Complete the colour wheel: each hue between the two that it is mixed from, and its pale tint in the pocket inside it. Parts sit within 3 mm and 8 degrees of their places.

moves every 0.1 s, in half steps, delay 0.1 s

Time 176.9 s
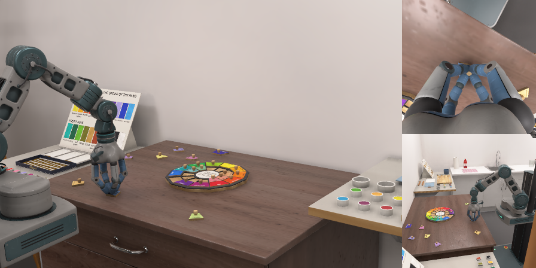C514 R420654711500600500448500585008t500487657i514500657m500514657r486500656e373545678

R509464507500518500500t500508496i489500494m500489495r510500495
R520456511500538500500t500509496i488500494m500488494r512500494
R535462519500562502500t500509495i487500493m500486493r513500493
R548470526500578502500t500510495i486500493
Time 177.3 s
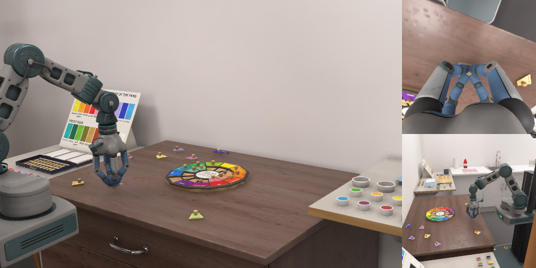C514 R422647713501600500464500593007t500487657i513500657m500514657r487500656e372543677

R561482532500592500500
R570490539500598500500e549526533
R577498544500602500500
R583504545500602500500
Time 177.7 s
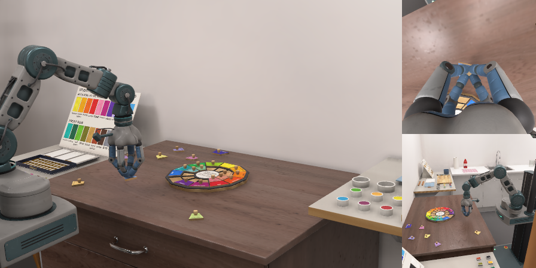C514 R435643720500600499530501595007t500488657i513500657m500514657r487500656e380546683

R587504546502602500500
R585502545502602500500
R583500545502602498500
R583500547502602498500
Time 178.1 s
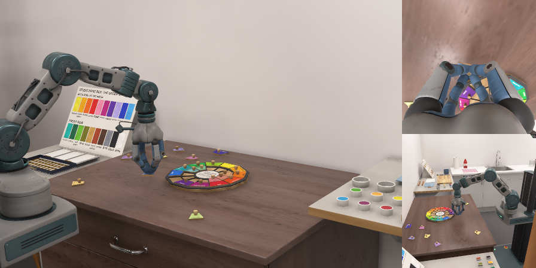C514 R453644729499600499587501550007t500488657i513500657m500514657r487500656e394552693

R583498547502602498500e568542535
R583498543502602500500e573544532
R579500541502602500500e571546528
R574502538502602498500e562544526
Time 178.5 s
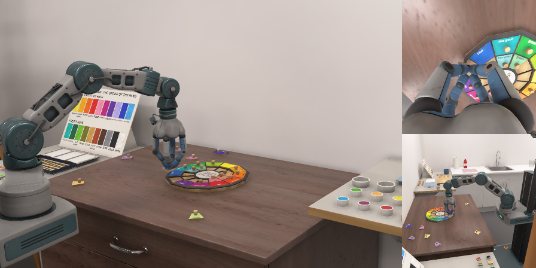C514 R470643739499600499598501478007t500488657i513500657m500514657r487500656e409561701

R561506532502594498500
R546508526502582498500
R533512518502560498500
R522512511502540500500
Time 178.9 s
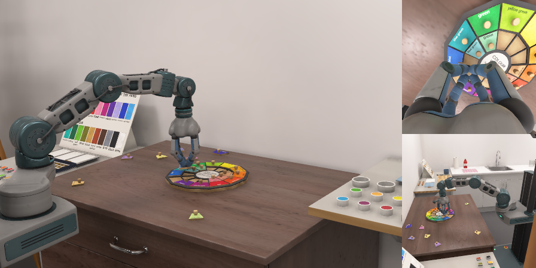C514 R482645745500600499565500424007t500488657i513500657m500514657r487500656e422569706

R511508505502520500500
hold
hold
hold
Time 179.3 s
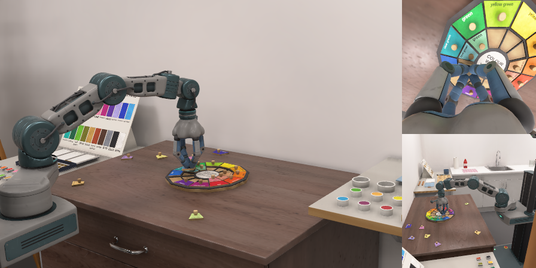C514 R484646746500600500555500416007t500488657i513500657m500514657r487500656e425571706

hold
R498510500
R496520501
R498524500
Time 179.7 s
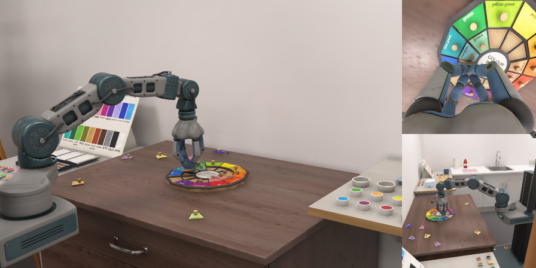C514 R484647746500600500555500416007t500488657i513500657m500514657r487500656e424571706

R500520500
R500514498
R498510500t500507497i489500494m499489495r510500495
R500506500t500502499i496500498m500496498r503500498
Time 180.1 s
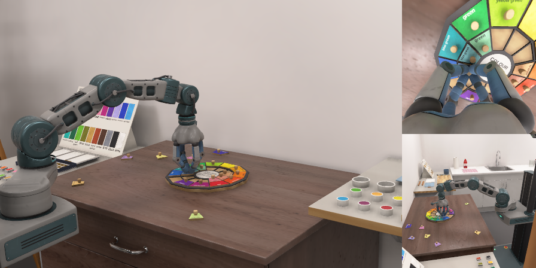C514 R483651746500600500555500416007t500488657i513500657m500514657r487500656e425573707

R500504500t500499500i501500500m500501500r499500500
R500502500t500497500i503500500m500503500r497500500
R500496500t500495500i505500500m500505500r495500500
R500482500t500489500i511500500m500511500r488500500
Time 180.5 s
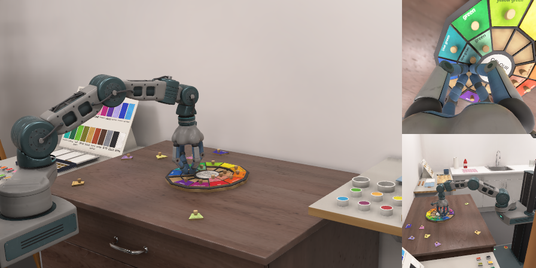C514 R483651746500600500555500416012t500485657i515500657m500515657r484500657e424573707

R496468501t500493500i506500500m500507500r493500501
R482470501500498500500t500493500i507500500m500508500r493500501
R462480499500496500500t500495500i506500500m500505500r496500500
R437488499500492500500i505500500m500504500r496500500e445478494
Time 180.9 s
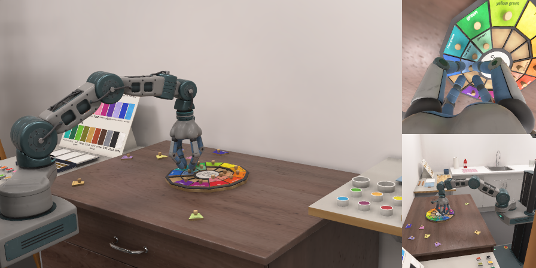C514 R481646746500600500556500417030t500475657i524500657m500525657r475500657e423570706

R415490498498490500500t500496500i505500500m500504500r496500500
R395494499498488500500
R380496497500488500500t500497500i503500500m500504500r496500500
R368498492500488500500i502500500
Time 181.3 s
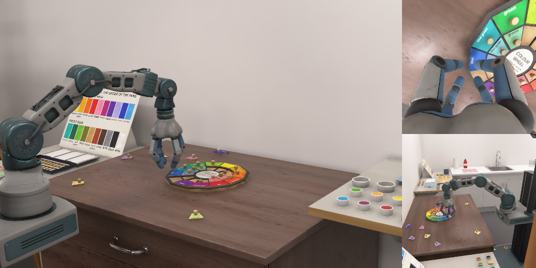C514 R462645746500600500562500421039t500471657i529500657m500529658r471500657e408564704

R359496490498488500500t500497500i503500500m500503500r496500500
R353496488498488500500
R353496488498488502500t500496500i504500500m500503500r497500500e398464462
R353498492498488502500e404472463
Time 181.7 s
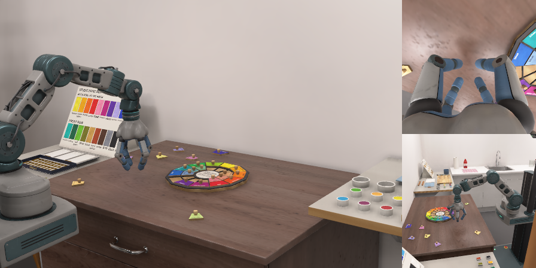C514 R433644744501600501568500427046t500468657i532500657m500532658r467500657e386554698

R358498496498488500500i502500500e412474466
R366500495498488500500e421476467
R376502491498488502500e430480465
R396504490498488502500
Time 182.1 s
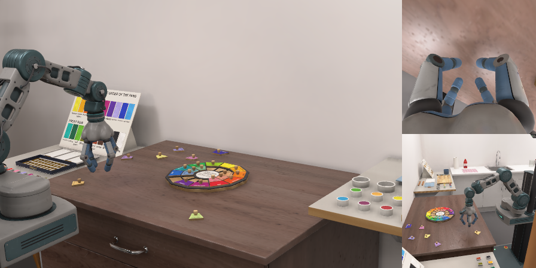C514 R403644742501600500575500433050t500465657i535500657m500534658r466500657e367548690

R421508495498490500500
R445510498500492500500
R464512499
R482508499500498502500
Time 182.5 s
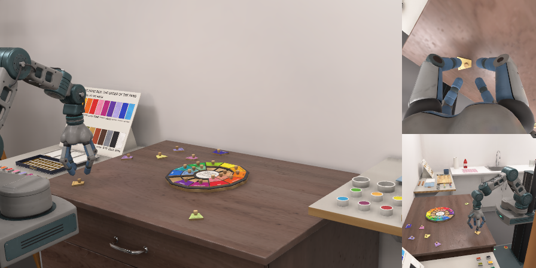C514 R388646741501600500579500438050t500465657i535500657m500534658r466500657e358546685

hold
hold
hold
hold
R504520499
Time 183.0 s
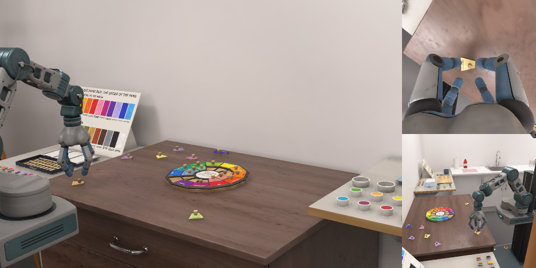C514 R387647741500600500579500439050t500465657i535500657m500534658r466500657e357546685

R506538499t500506500i494500500m500494500r506500500
R504538501t500512500i488500500m500488500r512500500
R502526502t500512500i488500500m500488500r512500500
R500516500t500512500i488500500m500487500r512500500
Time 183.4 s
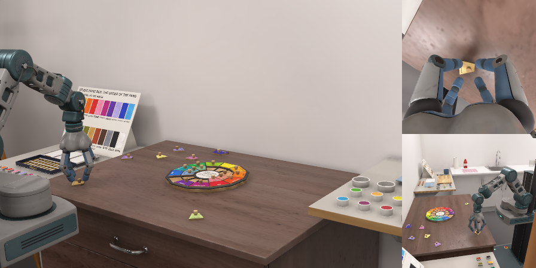C514 R387652741500600500579500439040t500471658i530500658m500529658r470500658e359548688

R500508500t500512500i488500500m500487500r512500500
R500504500t500503499i498500499m500497499r502500499
Rt500505498i492500497m500492497r508500497
Rt500505497i492500496m500492495r508500496
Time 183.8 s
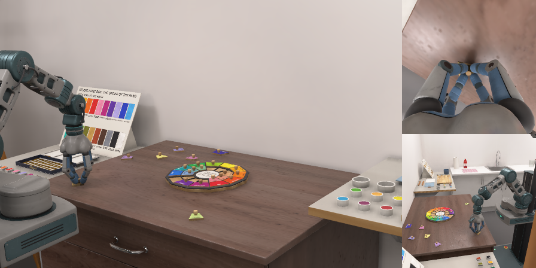C514 R387654741500600500579500439014t500484658i517500658m500517658r483500658e359549688

R500498502
R500488502m500492496
R502476502500498500500t500504498i494500497r507500497
R516464500500482500500t500505498i493500497m500494498r508500497
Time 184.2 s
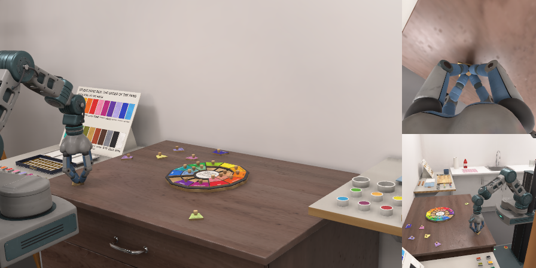C514 R387654741500600500579500439009t500485656i514500656m500513655r486500656e359549688

R536458501500464500500t500506497i492500496m500493497r509500496
R563462503500442498500t500507497i491500496m500491496r510500495
R585470504500424498500i489500495m500490495r511500494
R608482505500412498500t500508496i488500494m500489494r512500493
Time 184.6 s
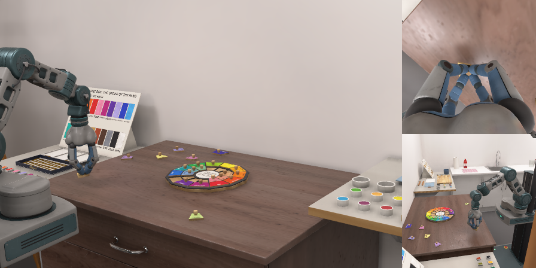C514 R394646742501600500592500460008t500486656i513500656m500513656r487500656e361546687

R626492506500406498500
R636500505500402498500e573532530
R638502507499402496500e579536529
R638502505501402496500e585536528
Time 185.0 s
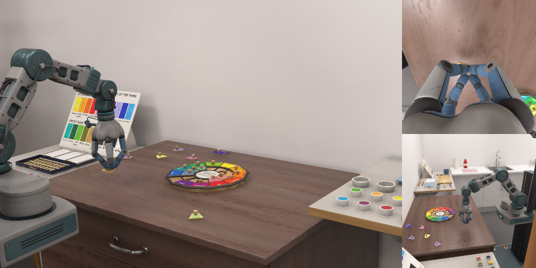C514 R419644743501600501597498525008t500486656i513500656m500513656r487500656e375550693

R642500506501402496500e591536528
R644500504499402494500
R644502504499402494500
R646502504499402494500
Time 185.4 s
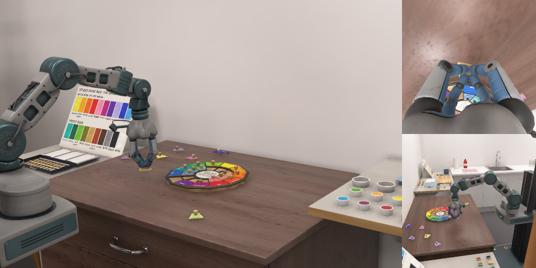C514 R449643744503600502558497582008t500486656i513500656m500513656r487500656e394557699

R646500504499400492500
R644498504499400492500
R641500508499402492500e615554512
R635500509499402492500i488499493m500490495r512499493e616560508
